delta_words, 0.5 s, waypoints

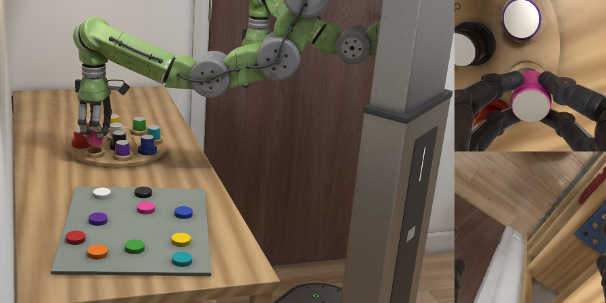R 117 662 2167, 0 100 0, -60 0 -80, 126, tips 18 -74 147, 18 74 147, -18 74 147, -18 -74 147. L -302 722 1814, 1 100 0, -19 0 -98, 12, tips 19 14 145, 18 -14 145, -18 -13 145, -18 14 145. Base. Camera 802, 2 39 92, 100 -5 0

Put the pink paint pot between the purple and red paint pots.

R right 1 tipaway 0 L left 4 down 16 away 6 tipleft 1 close 12t499481491i500529484m500528485r500470484 B500500500
